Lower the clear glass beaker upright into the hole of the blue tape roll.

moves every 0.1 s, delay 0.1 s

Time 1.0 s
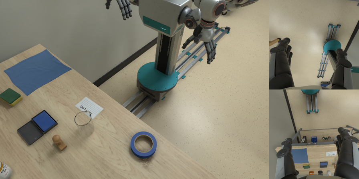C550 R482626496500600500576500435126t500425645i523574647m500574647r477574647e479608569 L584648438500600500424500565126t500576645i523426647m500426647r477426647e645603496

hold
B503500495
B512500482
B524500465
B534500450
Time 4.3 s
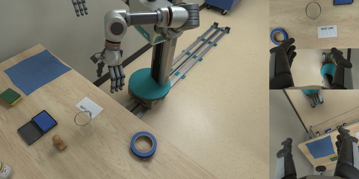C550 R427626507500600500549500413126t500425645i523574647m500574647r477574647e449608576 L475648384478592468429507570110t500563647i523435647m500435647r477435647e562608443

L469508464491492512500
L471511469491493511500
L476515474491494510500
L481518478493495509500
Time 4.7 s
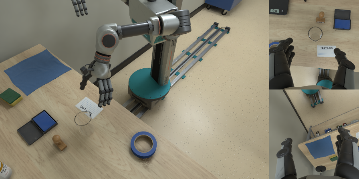C550 R427626507500600500549500413126t500425645i523574647m500574647r477574647e449608576 L462653369469584455421504562118t500569645i523433647m500433647r477433647e553612441

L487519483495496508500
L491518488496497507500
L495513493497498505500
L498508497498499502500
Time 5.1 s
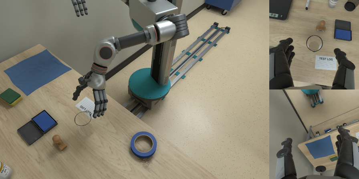C550 R427626506500600500549500413126t500425645i523574647m500574647r477574647e449608576 L458660363464578448418500558118t500569645i523433647m500433647r477433647e552616439

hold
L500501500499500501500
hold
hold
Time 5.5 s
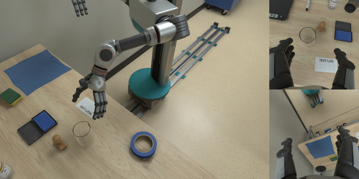C550 R427626507500600500549500413126t500425645i523574647m500574647r477574647e449608576 L457661363463577447418500557118t500569645i523433647m500433647r477433647e553616438

L501500494
L501500487
L502501480
L502503476
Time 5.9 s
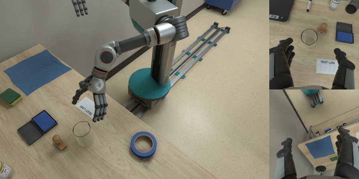C550 R427626507500600500549500413126t500425645i523574647m500574647r477574647e449608576 L458661358463577447418500557118t500569645i523433647m500433647r477433647e551618437

L500512475
L497520477
L494525482
L493526488
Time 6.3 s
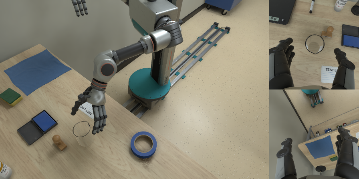C550 R427626506500600500549500413126t500425645i523574647m500574647r477574647e449608576 L457669348463577448418500557118t500569645i523433647m500433647r477433647e544625434

L495524492
L496520495
L497515497
L498510499
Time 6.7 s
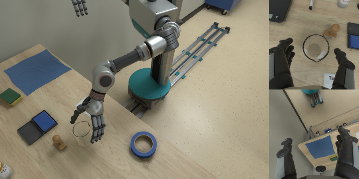C550 R427626506500600500549500413126t500425645i523574647m500574647r477574647e449608576 L455678346463577447418500557118t500569645i523433647m500433647r477433647e541629433

L499504499
hold
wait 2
Lt500494500i500505500m500505500r500505500
Lt500488500i500510500m500510500r500510500
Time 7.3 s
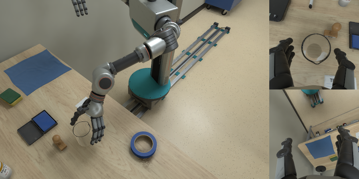C550 R427626507500600500549500413126t500425645i523574647m500574647r477574647e449608576 L455679345463577447418500557116t500568645i523434647m500434647r477434647e541629433

Lt500488500i500511500m500511500r500511500
Lt500491500i500511500m500511500r500511500
Lt500494500i500511500m500511500r500511500
Lt500495500i500511500m500511500r500511500
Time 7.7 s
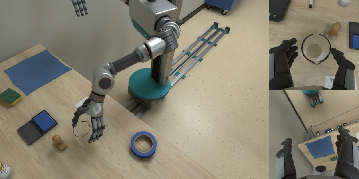C550 R427626507500600500549500413126t500425645i523574647m500574647r477574647e449608576 L455679345463577447418500557091t500557645i523447647m500447647r477447647e541629433

Lt500495500i500511500m500511500r500511500
Lt500493500i500511500m500511500r500511500
Lt500492500i500511500m500511500r500511500
Lt500491500i500512500m500512500r500512500
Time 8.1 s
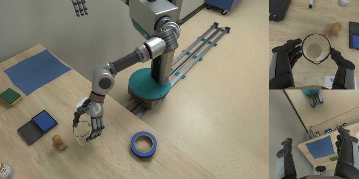C550 R427626507500600500549500413126t500425645i523574647m500574647r477574647e449608576 L455679345463577447418500557073t500551645i523460647m500460647r477460647e541629433

Lt500490500i500512500m500512500r500512500
Lt500495500i500506500m500499500r500506500
Lt500494499i500501499m500503499r500501499
Lt500485498i500505498m500508498r500503498
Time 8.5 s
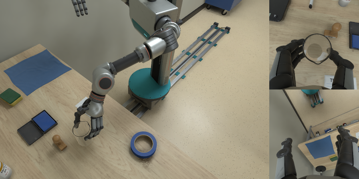C550 R427626507500600500549500413126t500425645i523574647m500574647r477574647e449608576 L455679345463577447418500557065t500547645i523466647m500463647r477468647e541629433

Lt500478497i500509497m500513497r500507497
Li500510498
Lt500477496i500514497m500517497r500511498
Lt500477497i500514498
hold
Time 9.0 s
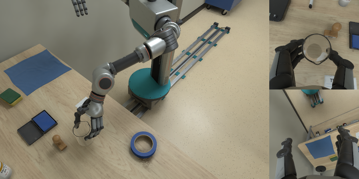C550 R427626506500600500549500413126t500425645i523574647m500574647r477574647e449608576 L455679345463577447418500557063t500545645i523467646m500464647r477470646e541629433

Li500513498
L500498500
L500496500
L500492500
